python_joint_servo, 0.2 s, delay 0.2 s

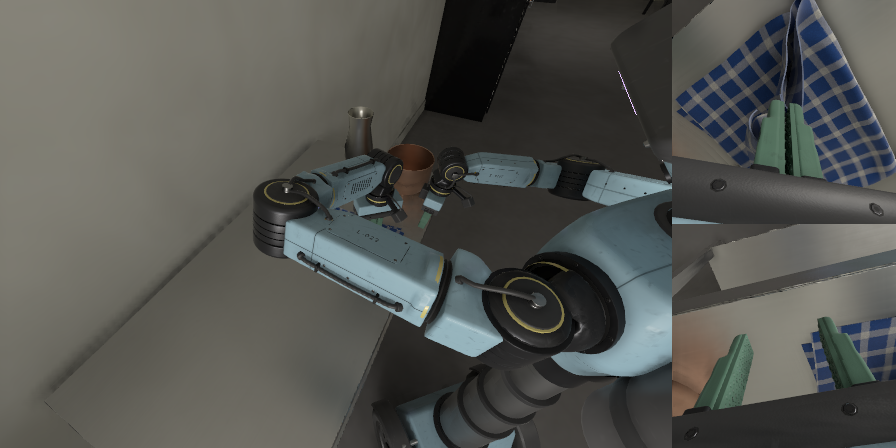R joints 65 8 -77 81 -119 87 23, 468 30 73, 9 10 -99, -71 70 1, 55. L joints 97 49 -110 111 89 -76 58, 413 228 134, -1 1 -100, 5 100 1, 2. Torso joints 402. Camera -74 482 743, 65 -20 -73, -30 -96 -1
right.servo_j([1.132, 0.145, -1.341, 1.407, -2.070, 1.526, 0.404])
right.gripper.move(0.055)
left.servo_j([1.694, 0.859, -1.912, 1.940, 1.561, -1.322, 1.014])
left.gripper.move(0.002)
torso.move(0.402)

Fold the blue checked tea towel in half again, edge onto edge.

right.servo_j([1.148, -0.015, -1.370, 1.212, -2.061, 1.543, 0.387])
right.gripper.move(0.060)
left.servo_j([1.761, 0.944, -1.942, 1.955, 1.595, -1.337, 0.768])
torso.move(0.398)
